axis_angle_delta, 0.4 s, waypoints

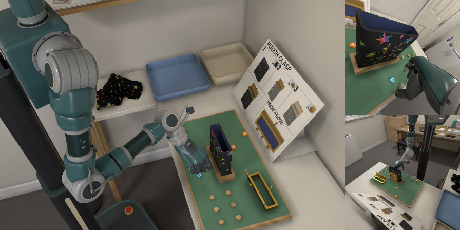R 333 -265 87, 0 0 -100, 28 -96 0, 18, tips 17 23 107, 17 70 108, 7 43 74, -10 41 66, -22 39 59. Base. Camera -58 -823 1066, 34 61 -72, 82 -57 -9

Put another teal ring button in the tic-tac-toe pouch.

position: 0.3 0.1 -6.4; rotation: 0.13 -0.99 0.11 0.2; gripper: 1.8; thumb: 0.0 0.0 0.0; index: 0.0 0.0 0.0; middle: 0.0 0.0 0.0; ring: 0.0 0.0 0.0; little: 0.0 0.0 0.0
base: 0.0 0.0 0.0
